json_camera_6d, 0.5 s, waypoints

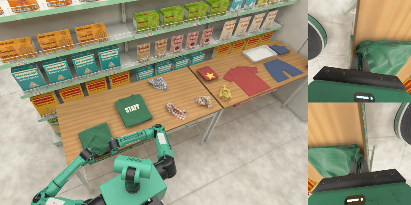R -355 394 1640, -28 39 88, 40 88 -27, 8. L -499 439 1594, -9 32 94, -39 -88 27, 9. Base. Camera 2359, 4 -63 -77
{"right": {"position": [-0.355, 0.394, 1.640], "rotation": [0.874, -0.271, 0.404, 0.396, 0.879, -0.267], "gripper": 0.008}, "left": {"position": [-0.499, 0.439, 1.594], "rotation": [-0.917, 0.342, -0.203, -0.388, -0.882, 0.266], "gripper": 0.009}, "base": [0.000, 0.000, 0.000]}

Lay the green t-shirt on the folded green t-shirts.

{"right": {"position": [-0.353, 0.361, 1.604], "rotation": [0.879, -0.275, 0.390, 0.369, 0.910, -0.190], "gripper": 0.007}, "left": {"position": [-0.498, 0.411, 1.556], "rotation": [-0.921, 0.335, -0.198, -0.371, -0.910, 0.186], "gripper": 0.004}, "base": [0.000, 0.000, 0.000]}
